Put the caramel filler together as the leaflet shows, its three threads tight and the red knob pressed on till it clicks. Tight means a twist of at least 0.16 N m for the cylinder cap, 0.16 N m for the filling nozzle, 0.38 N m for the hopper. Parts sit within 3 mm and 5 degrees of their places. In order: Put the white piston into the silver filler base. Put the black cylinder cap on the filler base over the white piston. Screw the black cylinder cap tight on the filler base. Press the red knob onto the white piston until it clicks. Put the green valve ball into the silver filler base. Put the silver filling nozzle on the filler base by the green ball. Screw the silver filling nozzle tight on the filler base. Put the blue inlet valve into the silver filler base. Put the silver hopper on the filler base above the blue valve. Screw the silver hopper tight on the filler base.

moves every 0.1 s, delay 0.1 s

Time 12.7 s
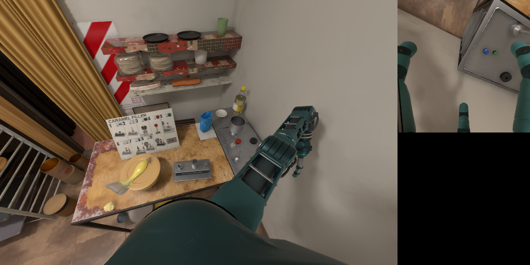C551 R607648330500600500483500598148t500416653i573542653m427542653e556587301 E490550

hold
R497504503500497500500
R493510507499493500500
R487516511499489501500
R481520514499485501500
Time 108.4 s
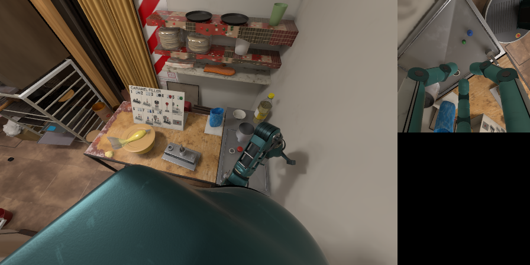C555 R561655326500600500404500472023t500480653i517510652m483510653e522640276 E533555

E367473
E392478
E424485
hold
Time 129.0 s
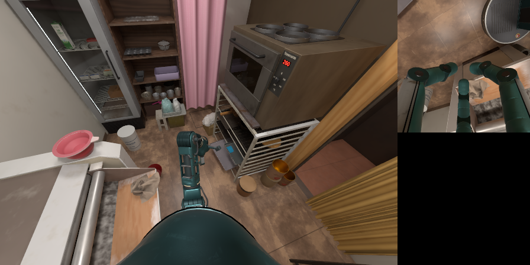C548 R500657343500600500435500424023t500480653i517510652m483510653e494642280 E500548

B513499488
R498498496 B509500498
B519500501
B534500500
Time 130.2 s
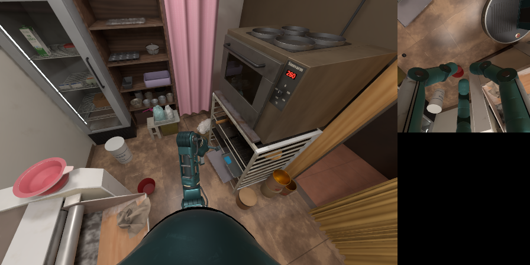C548 R500657343500600500435500424023t500480653i517510652m483510653e494642280 E500548

B528500521
B542501531
B552502539
B558502543
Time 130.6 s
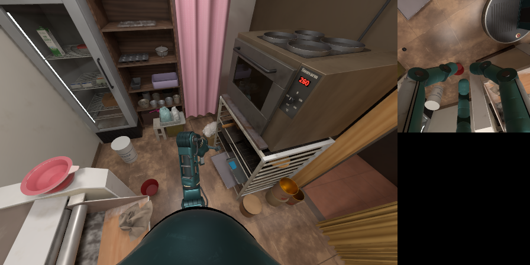C548 R499657343500600500435500424023t500480653i517510652m483510653e495642277 E500548

R498501503 B560502543
B558502543
B551502539
B542501532
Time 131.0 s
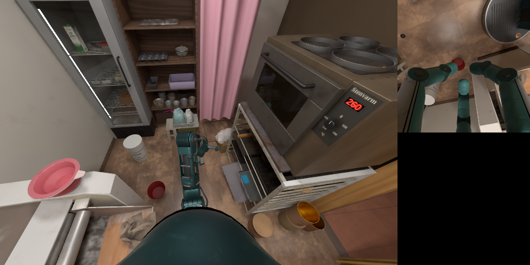C548 R499657343500600500435500424023t500480653i517510652m483510653e494642279 E500548

B531501522
B517500512
R502498496 B507500503
B505500498
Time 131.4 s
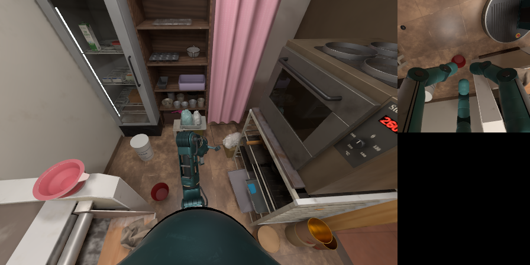C549 R500657343500600499435500424023t500480653i517510652m483510653e494642278 E500548

B511500498
B519500498
B526500498
B532500498
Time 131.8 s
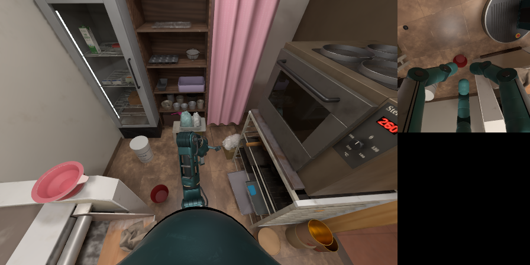C548 R500656344500600500435501424023t500480653i517510652m483510653e494642281 E500548

B537500498
R500500500 B543500498
B548500498
B553500498
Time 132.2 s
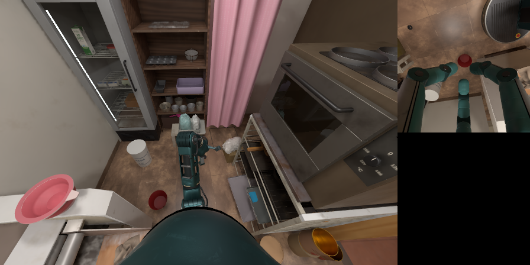C548 R500657344500600500435500424023t500480653i517510652m483510653e494642281 E500548

B557500497
B561500496
B564500496
B567500496
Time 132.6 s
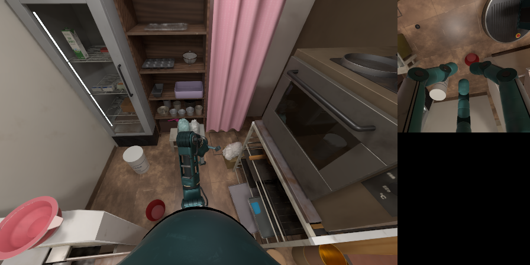C548 R500657343500600500435500424023t500480653i517510652m483510653e495642280 E500548

B569500496
B571500496
B572500496
B573500496
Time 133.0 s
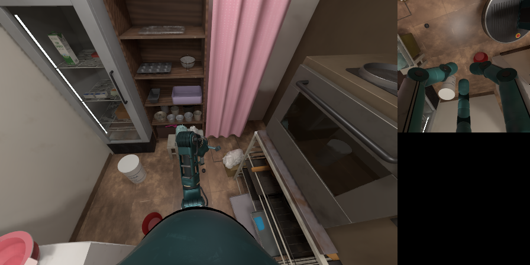C548 R500657343500600500435500424023t500480653i517510652m483510653e494642280 E500548

B573500495
B571500495
B570500496
B568500496
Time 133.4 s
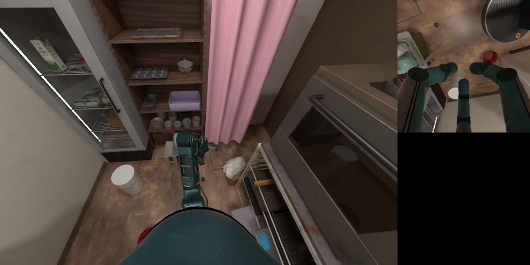C548 R500657343500600500435500424023t500480653i517510652m483510653e494642280 E500548

B566500496
B563500496
B559500497
B555500497
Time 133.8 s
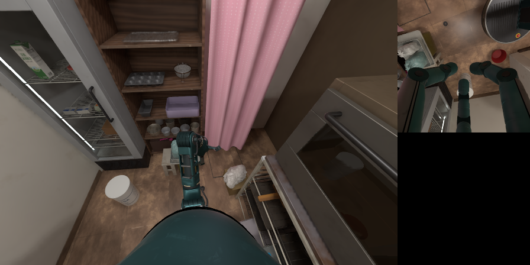C548 R500657343500600500435500424023t500480653i517510652m483510653e494642276 E500548

B550500497
B545499497
B540500497
B535500500
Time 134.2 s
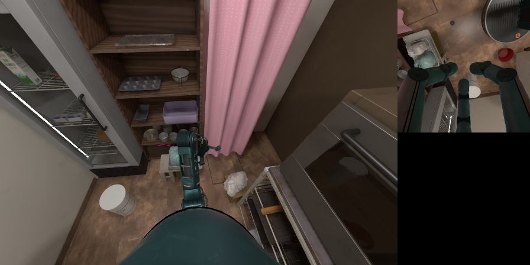C548 R500657343500600500435500424023t500480653i517510652m483510653e494642278 E500548

B529500499
B522500499
B515500499
B509500500
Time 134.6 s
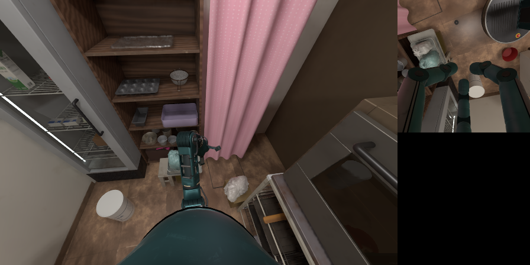C548 R500657343500600500435500424023t500480653i517510652m483510653e494642279 E500548

hold
hold
hold
hold
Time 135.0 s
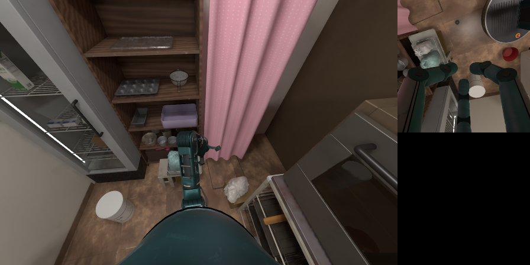C548 R500657343500600500435500424023t500480653i517510652m483510653e494642280 E500548

hold
hold
R500501500
R500503499e500504500
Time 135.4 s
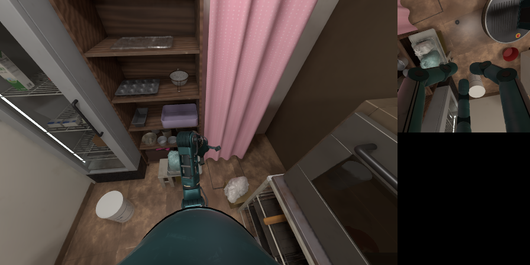C548 R500657343500600500435500424023t500480653i517510652m483510653e494642280 E500548

R500507499e500507500
R500510500e500511501
R500513501e500513501
R500516501e500516501
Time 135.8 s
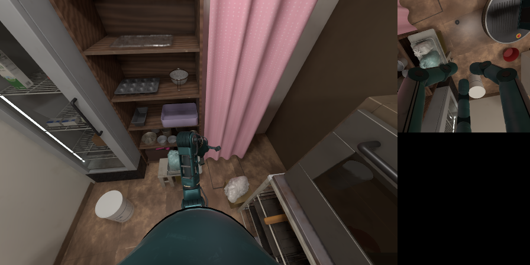C548 R500657343500600500435500424023t500480653i517510652m483510653e494642280 E500548

R500519500e500519500
R500522500e500521499
R500525500e500522497
R500525500e500522497
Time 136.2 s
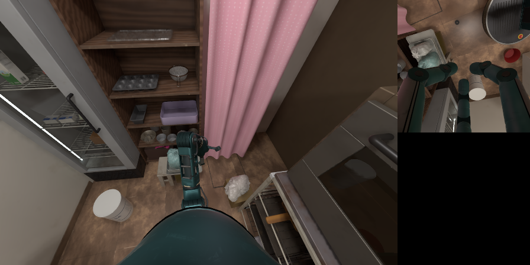C548 R500658343500600500435500424023t500480653i517510652m483510653e495641279 E500548

R500522499e500521499
R500520500e500520500
R500519500e500520500
R500519500e500520500
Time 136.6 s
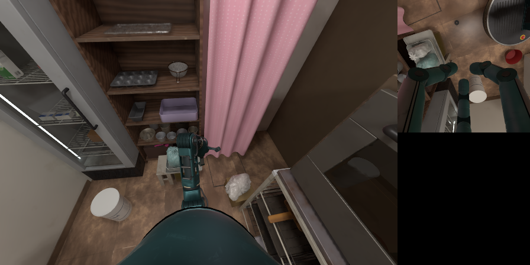C548 R500659343500600500435500424023t500480653i517510652m483510653e495643279 E500548

R500520500e500520500
R500519500e500520501
R500520500e500520501
R500521500e500521500
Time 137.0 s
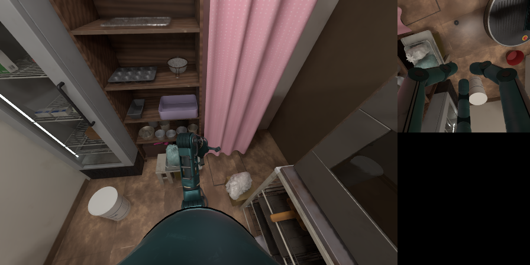C548 R500658343500600500435500424023t500480653i517510652m483510653e495643279 E500548

R500521500e500521500
R500521500e500521500
R500520500e500520500
R500520500e500520500
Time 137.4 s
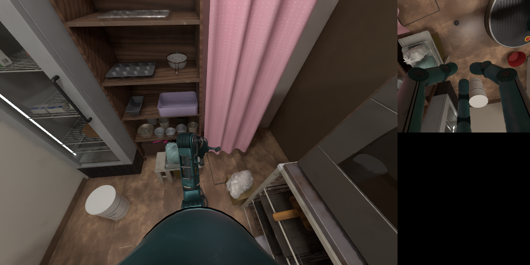C548 R500659343500600500435500424023t500480653i517510652m483510653e495643279 E500548

R500519500e500520501
R500521500e500521500
R500521500e500521500
R500520500e500521500
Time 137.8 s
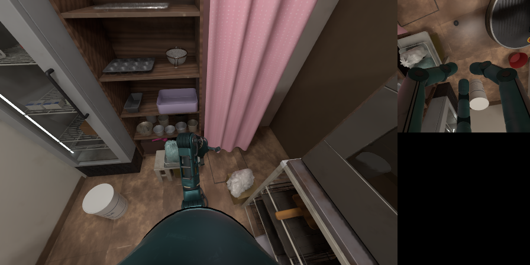C548 R500659343500600500435500424023t500480653i517510652m483510653e495641279 E500548

R500521500e500521500
R500521500e500521500
R500521500e500521499
R500520500e500520500
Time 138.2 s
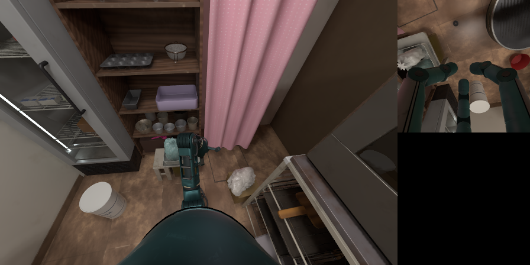C548 R500659343500600500435500424023t500480653i517510652m483510653e495643279 E500548

R500520500e500520500
R500519500e500520501
R500520500e500521500
R500521500e500521500
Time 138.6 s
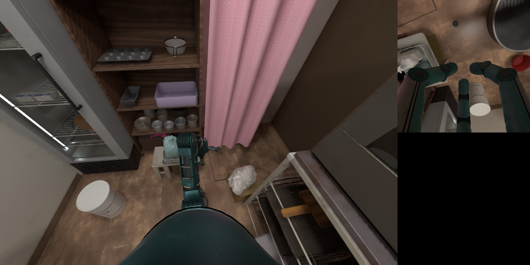C548 R499658343500600500435500424023t500480653i517510652m483510653e495642279 E500548

R500521500e500521500
R500520500e500521500
R500521500e500521500
R500521500e500521500
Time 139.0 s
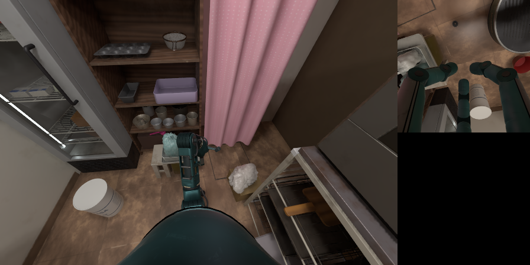C548 R499658343500600500435500424023t500480653i517510652m483510653e495642279 E500548

R500521500e500521500
R500521500e500521500
R500521500e500521500
R500520500e500521500
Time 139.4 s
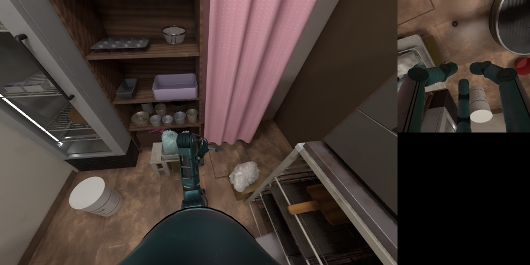C548 R499658343500600500435500424023t500480653i517510652m483510653e495643279 E500548

R500521500e500521500
R500520500e500521500
R500518500e500520501
R500514500e500518503
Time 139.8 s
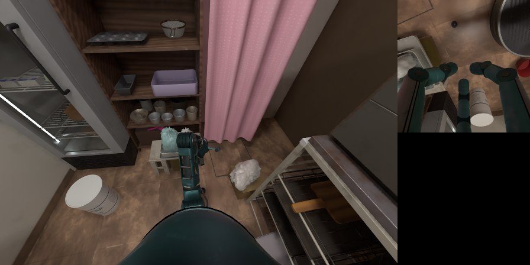C548 R499658343500600500435500424023t500480653i517510652m483510653e494642279 E500548

R500511500e500515503
R500508500e500510501
R500505500e500505499
hold
